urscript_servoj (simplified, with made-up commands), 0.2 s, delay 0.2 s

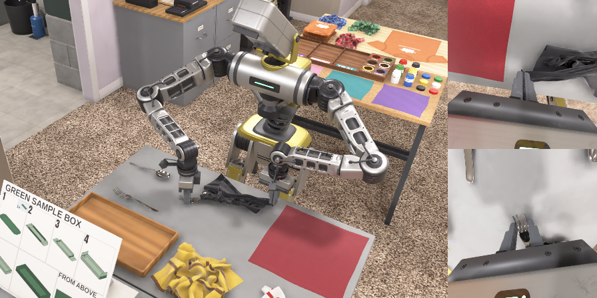R joints 69 32 -89 97 -108 82 -53, 429 -109 838, -1 0 -100, -88 -48 1, 23. L joints 62 51 -90 132 63 -86 81, 285 159 851, 0 0 -100, -1 -100 0, 2. Torso joints 431. Base. Camera 1433 566 1952, -71 -38 -59, -50 86 5
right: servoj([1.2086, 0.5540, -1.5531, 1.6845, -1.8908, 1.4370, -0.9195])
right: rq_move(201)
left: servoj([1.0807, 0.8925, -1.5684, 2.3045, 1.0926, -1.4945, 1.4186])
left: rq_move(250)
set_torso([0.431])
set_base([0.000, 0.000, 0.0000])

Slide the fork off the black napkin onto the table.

right: servoj([1.2115, 0.5737, -1.5528, 1.6803, -1.8946, 1.4362, -0.9318])
right: rq_move(255)
left: servoj([1.0809, 0.8929, -1.5696, 2.3046, 1.0938, -1.4978, 1.4170])
left: rq_move(246)
set_base([0.000, 0.000, 0.0001])
